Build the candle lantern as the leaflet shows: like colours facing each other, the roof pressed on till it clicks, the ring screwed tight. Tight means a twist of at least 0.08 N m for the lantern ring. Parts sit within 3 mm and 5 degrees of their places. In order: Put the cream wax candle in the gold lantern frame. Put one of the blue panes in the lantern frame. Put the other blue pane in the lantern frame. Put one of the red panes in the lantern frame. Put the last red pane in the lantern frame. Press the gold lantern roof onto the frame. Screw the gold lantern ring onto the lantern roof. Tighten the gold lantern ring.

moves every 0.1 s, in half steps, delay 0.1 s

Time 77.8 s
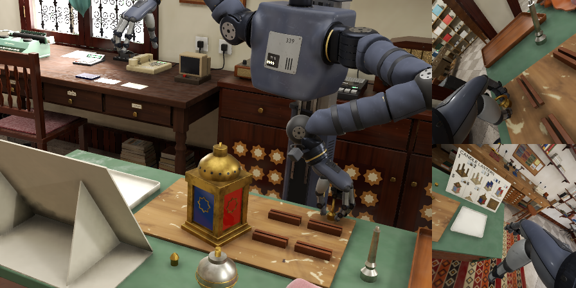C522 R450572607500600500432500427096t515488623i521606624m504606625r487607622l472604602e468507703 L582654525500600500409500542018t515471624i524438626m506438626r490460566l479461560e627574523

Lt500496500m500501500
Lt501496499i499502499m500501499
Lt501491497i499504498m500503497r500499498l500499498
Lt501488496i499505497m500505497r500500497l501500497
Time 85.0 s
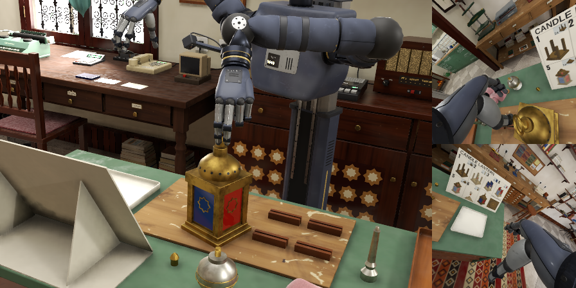C522 R450572607500600500432500427096t515488623i521606624m504606625r487607622l472604602e468507703 L510593493500600501504499600047t513485624i524423626m506423626r490460566l479461559e592546522

L471502533499488499500t502498500
L494504543499488499500
L521504537500490500500t502502501
L541504523500490500500
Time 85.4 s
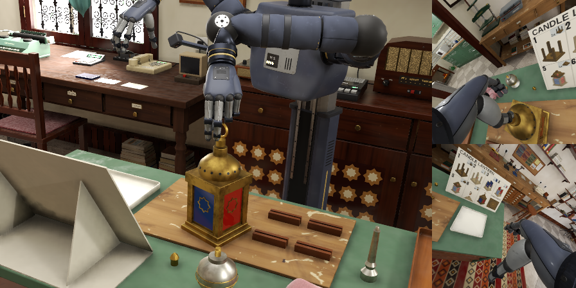C522 R449572608500600500432500427096t515488623i521606624m504606625r487607622l472604602e468507703 L506593500500600500496500600043t516481624i524423626m506423626r490460566l479461559e585546524

L548504497500490500500t499503500
L542504476501488499500t498503500
L526506459501488499500t496502500e524494497
L504506453501490499500t497499500
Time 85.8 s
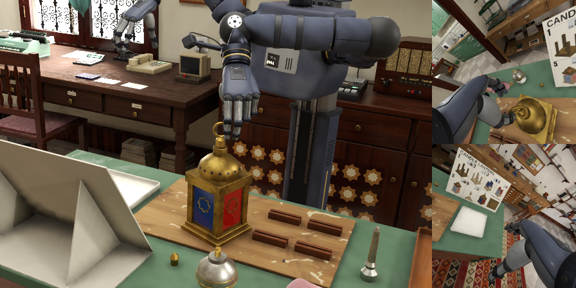C522 R450571608500600500432500427096t515488623i521606624m504606625r487607622l472604602e468507703 L515593500500600500487500599048t517486625i524423626m506423626r490460566l479461559e591546523

L479506460500490500500t498498499
L459504477500490500500t500497499
L455502503500488500500t501497499
L460500526500488500500t502498500
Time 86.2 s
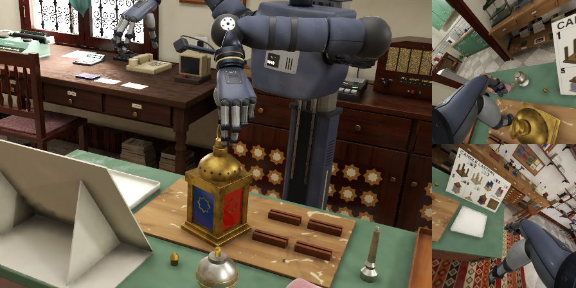C522 R450572607500600500432500427096t515488623i521606624m504606625r487607622l472604602e468507703 L511593493500600501480499598046t512484624i524423626m506423626r490460566l479461559e587546524

L481502542500490500500t502500500
L506502545500490500500t502501501
L530504532500488500500t501502501e528486495
L545504513500488500500t500503501
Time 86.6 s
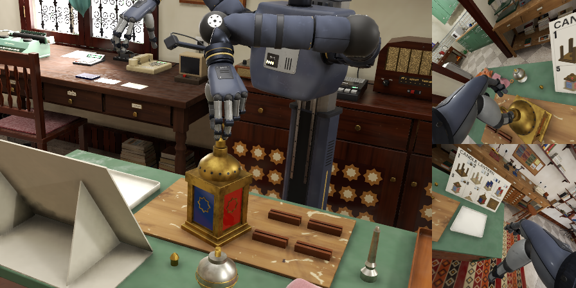C522 R449572608500600500432500427096t515488623i521606624m504606625r487607622l472604602e468507703 L509593502500600501472499596044t516481624i524423626m506423626r490460566l479461559e581546525

L546506487500490500500t499503500
L534506468501490499500t498502500
L513504455501488499500t497500500
L491502452501488499500
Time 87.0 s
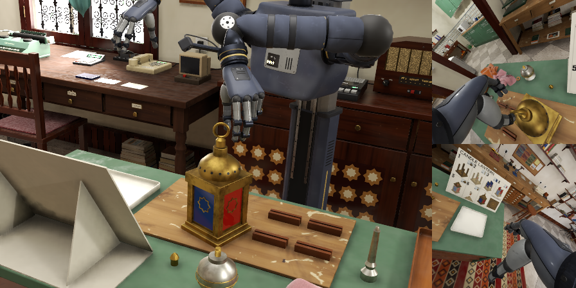C522 R450571608500600500432500427096t515488623i521606624m504606625r487607622l472604602e468507703 L517593499500600500464500593049t516487625i524423626m506423626r490460566l479461559e587545523

L468504466500490500500t499496500
L455506487500490500500t501496499
L457504513499490499500t503497499e463490515
L471504533499488499500e474478514
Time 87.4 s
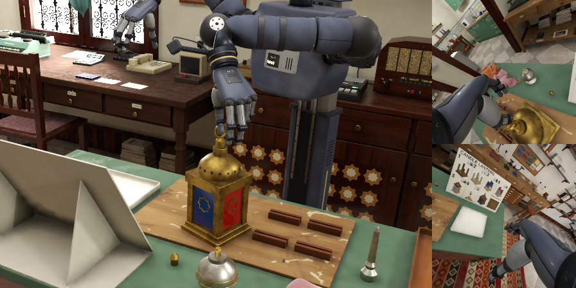C522 R450572607500600500432500427096t515488623i521606624m504606625r487607622l472604602e468507703 L512593494500600501456499590044t513482624i524423626m506423626r490460566l479461559e581547525

L494502543499488501500t502502500e501470508
L518502540500490500500e521466503
L541502523500490500500t500503501e540466498
L550502504501488499500e547466496
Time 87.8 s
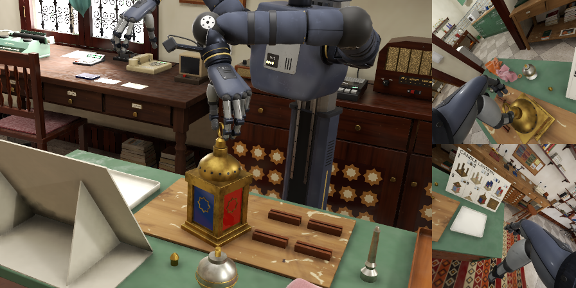C522 R449572608500600500432500427096t515488623i521606624m504606625r487607622l472604602e468507703 L512593503500600500449500586044t517482624i524423626m506423626r490460566l479461559e577542527

L543504479501488499500t498502501e540472498
L526506462501490499500t497500500e525484498
L500506455500490500500e501496501
L476504460500488500500t499497500e478500507
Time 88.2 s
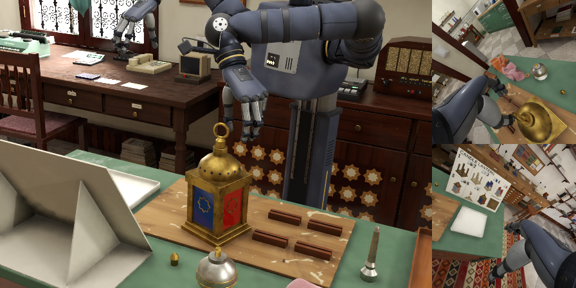C522 R450572608500600500432500427096t515488623i521606624m504606625r487607622l472604602e468507703 L519593498500600500442500581049t514487625i524423626m506423626r490460566l479461559e582538527

L460504478500488500500t501496500
L455504500500490500500t502497500
L463504523500490500500t503499500
L481502539500490500500t502501500e488478513
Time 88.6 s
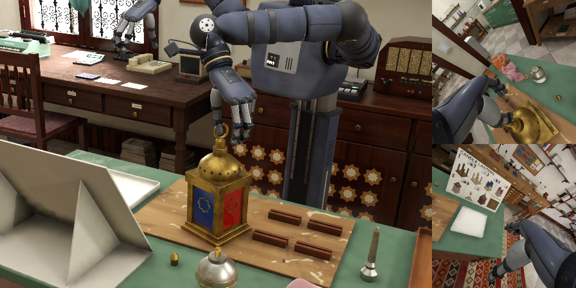C522 R449572607500600500432500427096t515488623i521606624m504606625r487607622l472604602e468507703 L512593496500600500436500577044t514481624i524423626m506423626r490460566l479461559e574539529

L502502540500488500500t501502500e508468509
L519502530500488500500t500503499e523472501
L525504517500490500500t499503499e527480497
L522504506501490499500e523482499
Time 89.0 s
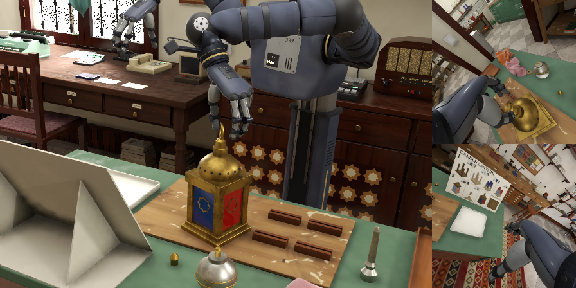C522 R449572608500600500432500427096t515488623i521606624m504606625r487607622l472604602e468507703 L513593504500600500430500571045t517483624i524423626m506423626r490460566l479461559e573536531

L513504501t497501500
hold
L500504497500500500500t497499500
L498502496
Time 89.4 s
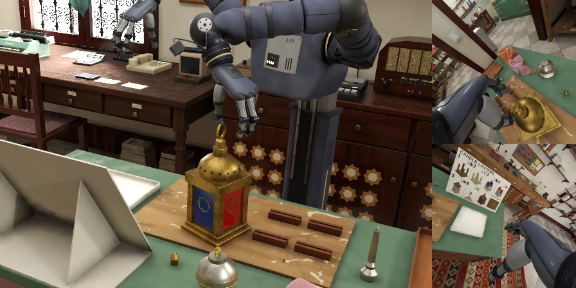C522 R449572608500600500432500427096t515488623i521606624m504606625r487607622l472604602e468507703 L516593505501600500427500569048t516486624i524423626m506423626r490460566l479461559e574535531

Lt498498500
Lt498497500
hold
hold
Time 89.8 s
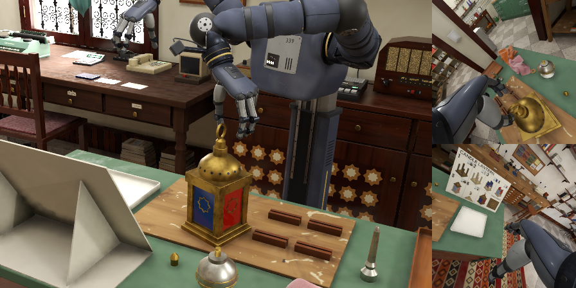C522 R449572608500600500432500427096t515488623i521606624m504606625r487607622l472604602e468507703 L516593505500600500427500568048t514485624i524423626m506423626r490460566l479461559e574535531

Lt499497501
hold
L493502499t500497500
L483500501
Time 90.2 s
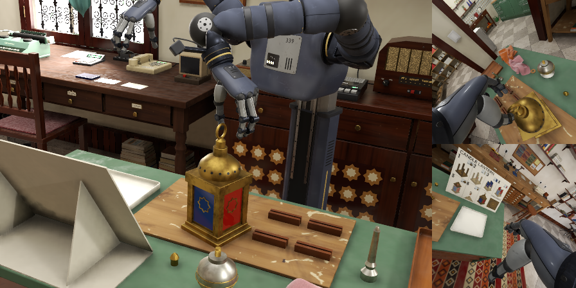C522 R449572608500600500432500427096t515488623i521606624m504606625r487607622l472604602e468507703 L516593505500600500427500568046t514484625i524423626m506423626r490460566l479461559e574535531

L476498500
L473496500t501501500
L477498501t501492500i500509500m500509500
Lt501488500i500513500m500513500
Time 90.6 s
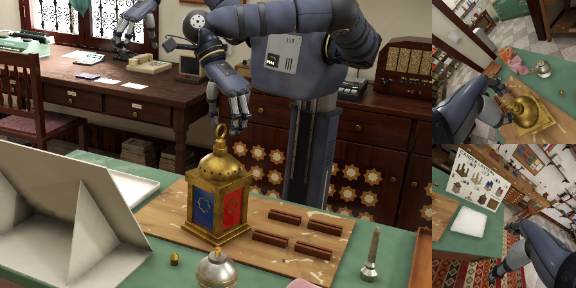C522 R449572608500600500432500427096t515488623i521606624m504606625r487607622l472604602e468507703 L511592506500600500427500569042t515481625i524424626m506424626r490460566l479461559e569535533

L497504497t500495500i500506500m500506500
L498506496t500496500i500507500m500506500
L498506496t500496500i500507500m500506500
Lt500496500
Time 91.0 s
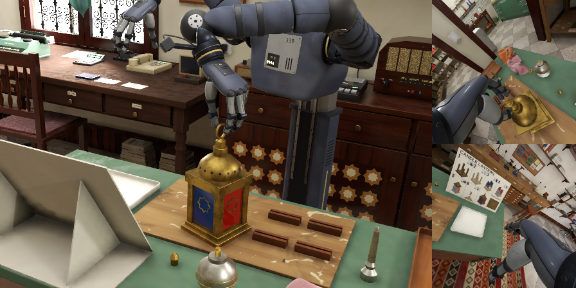C522 R450572608500600500432500427096t515488623i521606624m504606625r487607622l472604602e468507703 L511592506500600500427500569022t515473625i524436626m507435626r490460566l479461559e569535533

Lt500495500i500507500m500506500
Lt500495500i500507500m500506500
Lt500495500i500507500m500506500
Lt500495499i500508499m500506499
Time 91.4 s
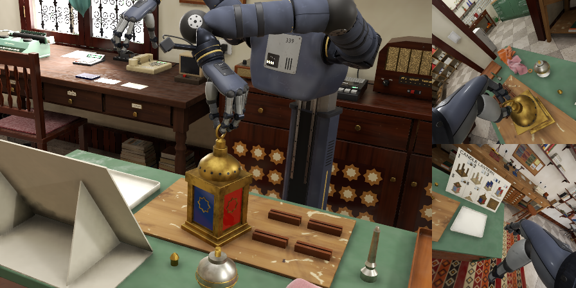C522 R449572608500600500432500427096t515488623i521606624m504606625r487607622l472604602e468507703 L511592506500600500427500569008t515466625i524444626m507443626r490460566l479461559e569535533

Lt500495500i500504499m500506499
Lt500495500i499502499m500505500
Lt500497499i499504499m500501499r500500499
L497504497500508503500t501493497i498506498m499502498r500500497l500499498
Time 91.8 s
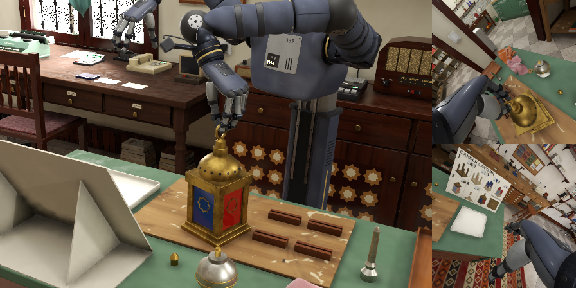C522 R449572608500600500432500427096t515488623i521606624m504606625r487607622l472604602e468507703 L511592506500600500427500569002t515464625i524446626m507447626r490460566l479461559e569535533

L497504497500524503500t501492496i498507497m499503497l501500497
L499504499500536500500t501491497i498508497m499505498r500500497
L499502499500538500500i499507498r500500497l501500497
L499502499500538500500t500492498m500504499
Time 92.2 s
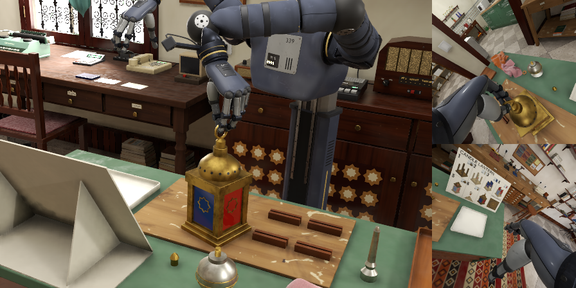C522 R450572607500600500432500427096t515488623i521606624m504606625r487607622l472604602e468507703 L511593505500600500441500581001t516463624i524447626m506448625r491460563l480461557e573535532

L499502499500540500500r500500497l500500498
L499502499500540500500r499500497l500500498
L499502499501540501500
L499502499501538501500r500499497l500499498
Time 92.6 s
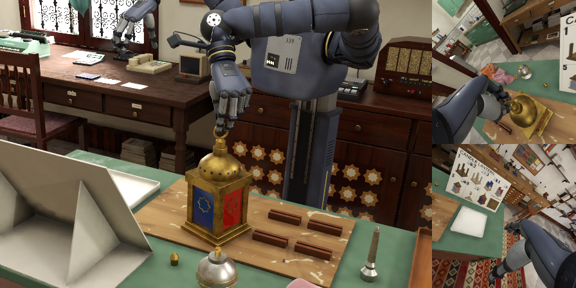C522 R449572607500600500432500427096t515488623i521606624m504606625r487607622l472604602e468507703 L511592505500600500467500594001t516464624i525447626m506448625r490460560l479461554e580534529

L499502499500538500500
L499502499500540500500
L499502499500540500500t498491497m500501499r499499498l500499499
L499502499500534500500
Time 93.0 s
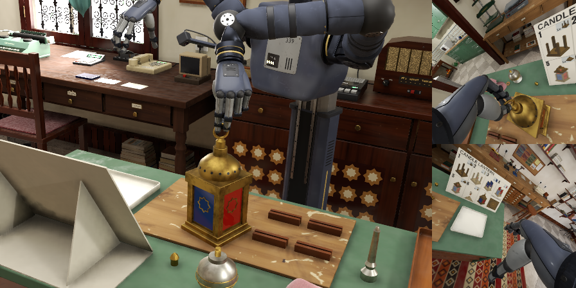C522 R449572607500600500432500427096t515488623i521606624m504606625r487607622l472604602e468507703 L511592505500600500495500600001t517464624i525446627m506449625r491459557l479460552e588534527

L499504499500524500500
L499504499500516500500t497491497r500498499l500499499
L499502499501514499500
L499502499503514500500
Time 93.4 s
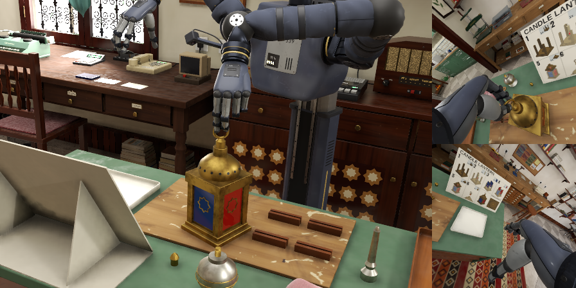C522 R449572607500600500432500427096t515488623i521606624m504606625r487607622l472604602e468507703 L511592505500600499511501599002t517464624i525445627m506450624r490458556l478458551e593535526

L499504499500498500500
hold
L499502499t496491497m500502499
hold
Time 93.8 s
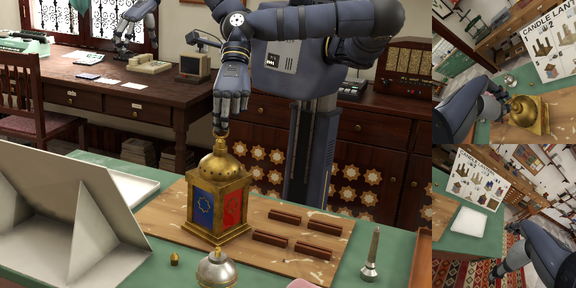C522 R449572607500600500432500427096t515488623i521606624m504606625r487607622l472604602e468507703 L511592505500600499512501599002t517464624i525445627m506450624r490457556l478458551e593535526

hold
Lt496493498i498507498m500501500
Lt499497499i499503499
Lt500501500i500499500m500499500
Lt500502500i500498500m500498500
L500500497t500503500i500496500m500496500
L498496496t499504500i500495500m500495500
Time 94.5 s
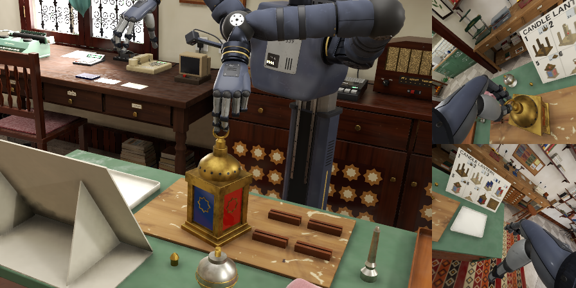C522 R449572608500600500432500427096t515488623i521606624m504606625r487607622l472604602e468507703 L511592505500600499512501599005t517466625i525444627m506449624r490457556l478458551e593535526

L497482497t499510500i499487499m500486501r500501502l500501501
L499468499t499516500i499484499m500481501r500502506l501502505
L506450505t499511500m500483501r500502504l500502504
L514440515r500501507l501501506
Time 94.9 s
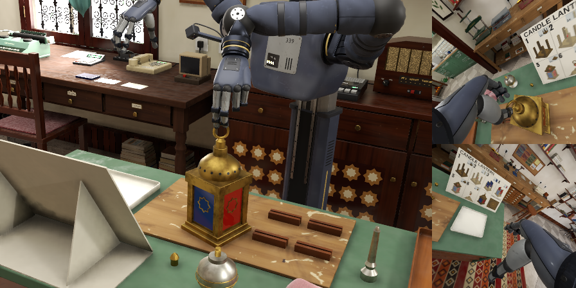C522 R449572608500600500432500427096t515488623i521606624m504606625r487607622l472604602e468507703 L511588505500600499512501599027t516475625i524432626m506436625r490458558l478459552e593534526

L533448532r500501505e543464512
L551462548t499500500r500501505l501501504e557468511
L556478552r500500502l500500502e560478508
L548490548r500500501l500500501
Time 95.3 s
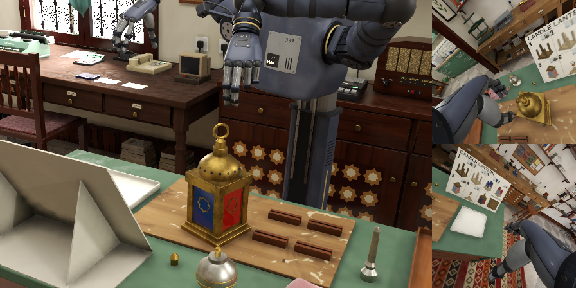C522 R449572608500600500432500427096t515488623i521606624m504606625r487607622l472604602e468507703 L517577512500600499512501599041t516481625i524425626m506426625r490460565l479461558e600528528

L536498535
L524502521
L510502509
hold
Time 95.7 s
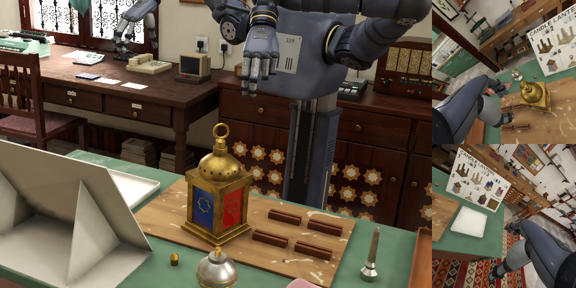C522 R450572608500600500432500427096t515488623i521606624m504606625r487607622l472604602e468507703 L526575521500600499512501599041t515481625i524425626m506426625r490460566l479461559e607527529

L499504499
hold
hold
hold
